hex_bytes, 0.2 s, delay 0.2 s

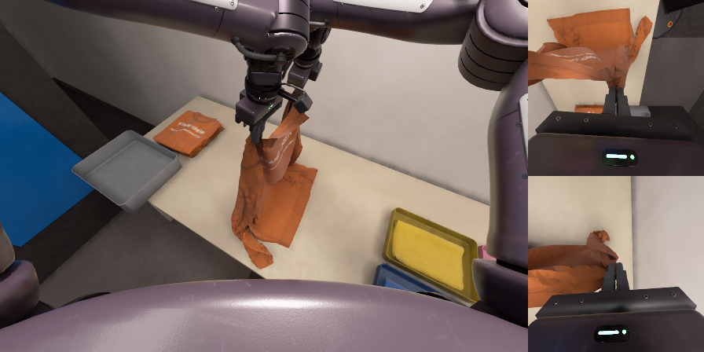R 112 337 573, 5 91 40, 46 -38 80, 2. L -20 336 357, -12 99 7, -58 -1 -81, 2. Base. Head 0 55. Camera 817, 0 82 57, 100 0 0

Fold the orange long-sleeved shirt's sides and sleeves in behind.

8028087EA800800800FF17FB8027E9800800800FC8800800800800800
